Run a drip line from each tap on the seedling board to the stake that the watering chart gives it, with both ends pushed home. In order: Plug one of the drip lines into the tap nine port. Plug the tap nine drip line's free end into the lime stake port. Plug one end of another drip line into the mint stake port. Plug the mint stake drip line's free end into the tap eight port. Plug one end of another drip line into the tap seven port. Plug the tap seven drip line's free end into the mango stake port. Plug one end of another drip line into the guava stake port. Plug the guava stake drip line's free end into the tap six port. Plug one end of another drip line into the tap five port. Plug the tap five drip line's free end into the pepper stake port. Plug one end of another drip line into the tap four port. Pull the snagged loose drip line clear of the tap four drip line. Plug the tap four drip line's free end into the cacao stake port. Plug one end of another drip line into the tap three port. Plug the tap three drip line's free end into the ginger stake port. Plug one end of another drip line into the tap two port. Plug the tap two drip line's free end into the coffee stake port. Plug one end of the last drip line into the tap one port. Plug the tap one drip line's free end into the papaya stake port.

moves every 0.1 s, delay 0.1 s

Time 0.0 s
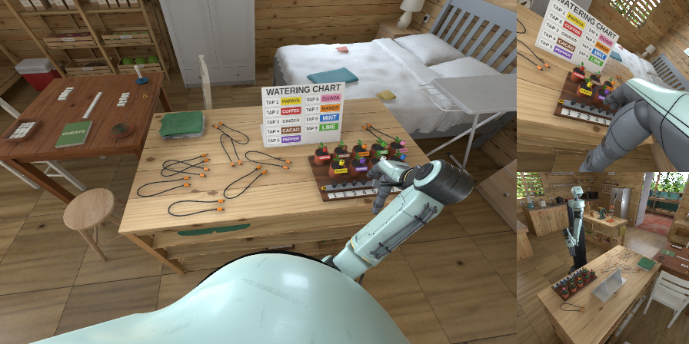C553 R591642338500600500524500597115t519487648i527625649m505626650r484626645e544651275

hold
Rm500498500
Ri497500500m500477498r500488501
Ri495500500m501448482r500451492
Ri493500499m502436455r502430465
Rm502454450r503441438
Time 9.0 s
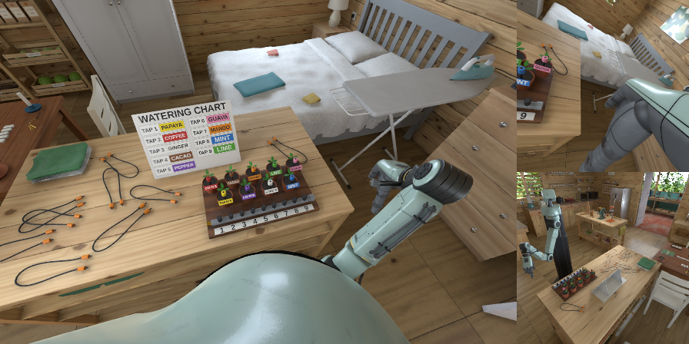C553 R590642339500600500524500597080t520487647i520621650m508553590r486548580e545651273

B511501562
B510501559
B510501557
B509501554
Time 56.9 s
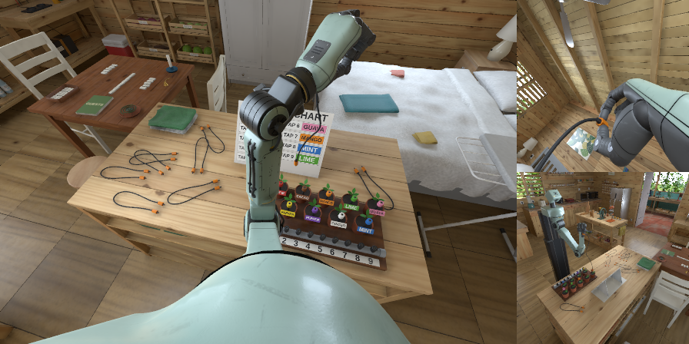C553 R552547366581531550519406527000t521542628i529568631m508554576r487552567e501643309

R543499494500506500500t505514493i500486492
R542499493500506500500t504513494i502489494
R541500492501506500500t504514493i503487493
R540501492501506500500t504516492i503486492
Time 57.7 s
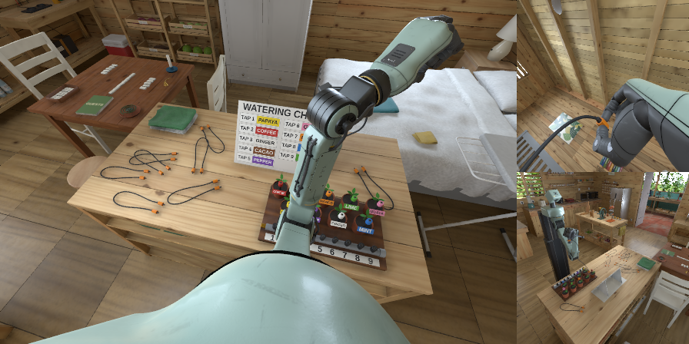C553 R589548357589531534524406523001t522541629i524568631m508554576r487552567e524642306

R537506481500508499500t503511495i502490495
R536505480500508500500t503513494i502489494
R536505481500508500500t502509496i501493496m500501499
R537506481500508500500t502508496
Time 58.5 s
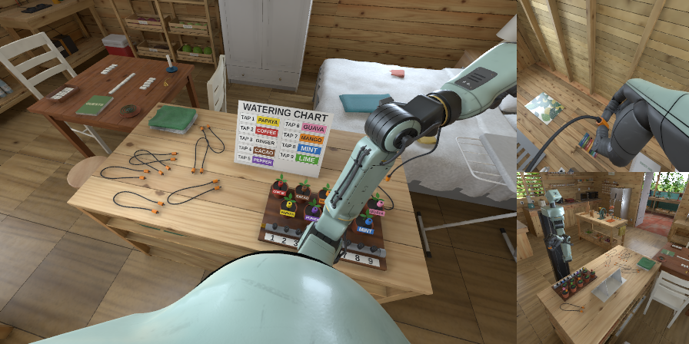C553 R622553340594531513529406517002t522541629i524568631m508555575r487552567e540643295

R535506482500507500500t502510496i501492496
R535509482500507500500t502511495i502490495
R534514482501506499500t502510495i502491495
R533520482500505499500t502509496i501493496m500500499
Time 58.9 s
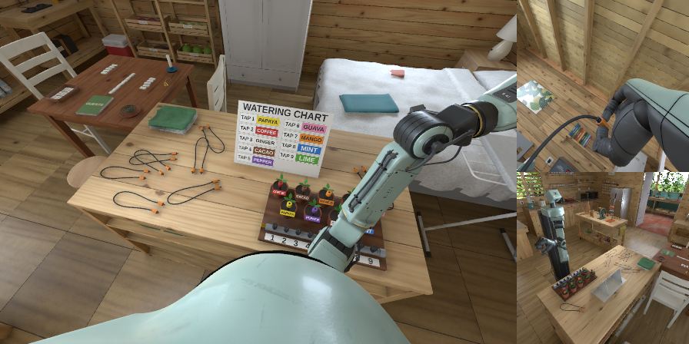C553 R638556331595531502531406514001t522541629i524568631m508554576r487552567e546642291

R530526483500504500500i501492496
R526530484500503500500t502508497i501493497
R522534486
R518535488500501500500m500500501
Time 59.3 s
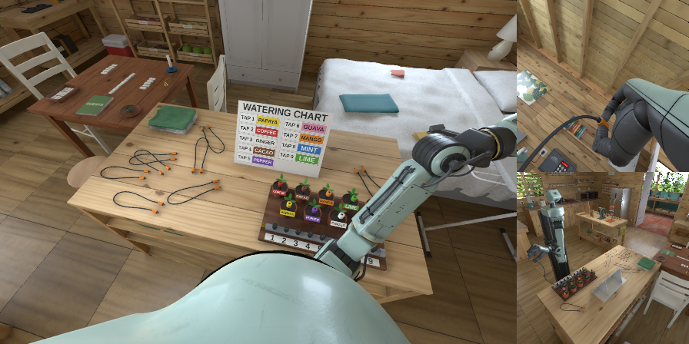C553 R652567323595531496531406512001t522541629i524568631m508554575r487552567e548646283

R514531491
R511526493
R508519494
R506513495
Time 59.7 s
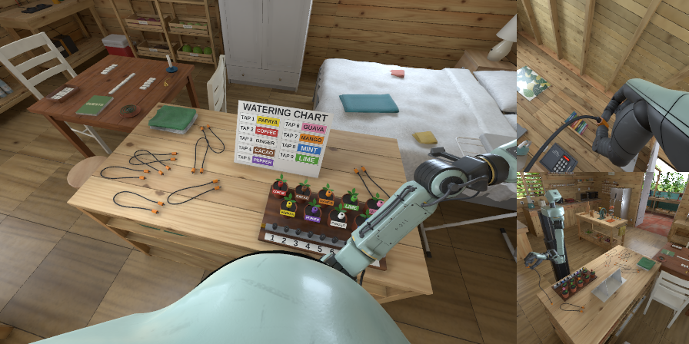C553 R659581318595531496531406512001t523541629i524568631m508554576r487552567e544651276

R503507498
R501502500
hold
hold
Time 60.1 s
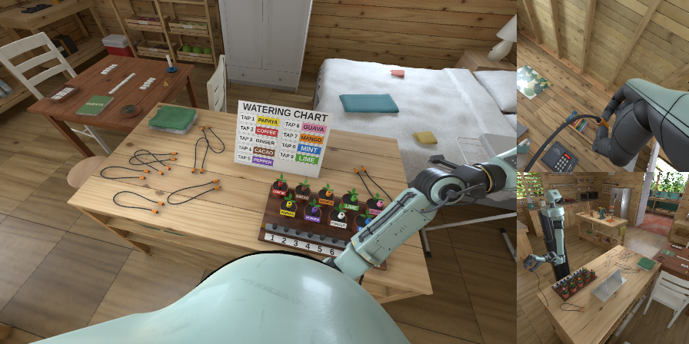C553 R661584317595531496531406512001t523541629i524568631m508554576r487552567e544652274

hold
hold
hold
hold
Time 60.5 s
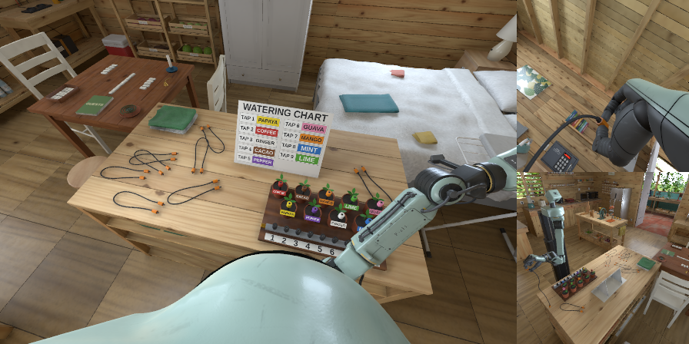C553 R661584317595531496531406512001t523541629i524568631m508554576r487552567e544652274

hold
hold
hold
hold
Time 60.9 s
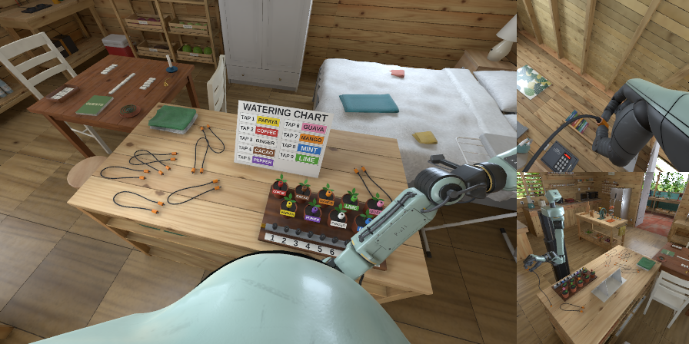C553 R661584317595531496531406512001t523541629i524568631m508554576r487552567e544652274

hold
hold
hold
hold
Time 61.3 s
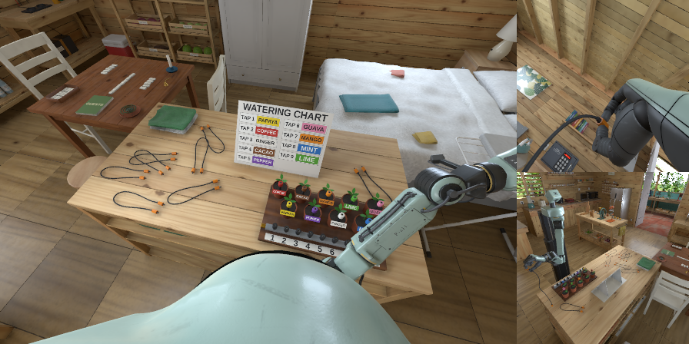C553 R661584317595531496531406512001t523541629i524568631m508554576r487552567e544652274

hold
hold
hold
hold
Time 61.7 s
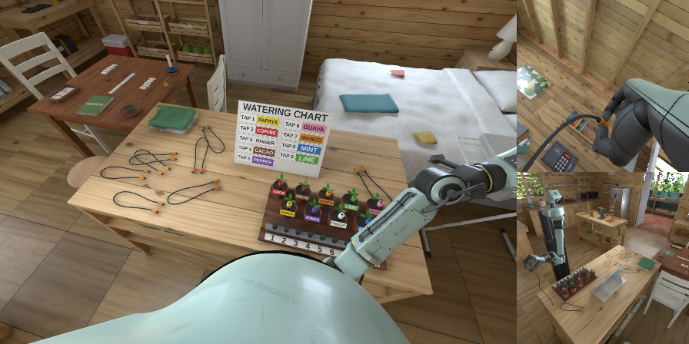C553 R661584317595531496531406512001t523541629i524568631m508554576r487552567e544652274

hold
hold
hold
hold
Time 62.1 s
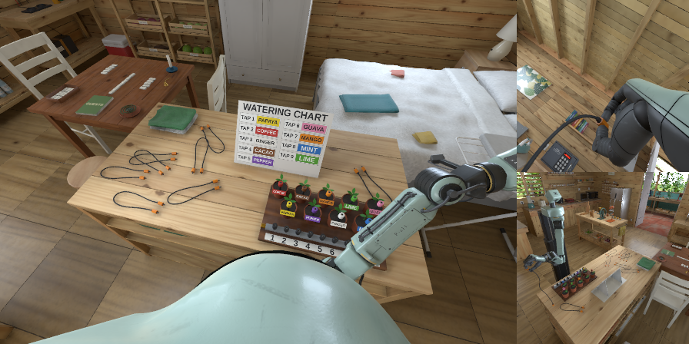C553 R661584317595531496531406512001t523541629i524568631m508554576r487552567e544652274

hold
hold
hold
hold
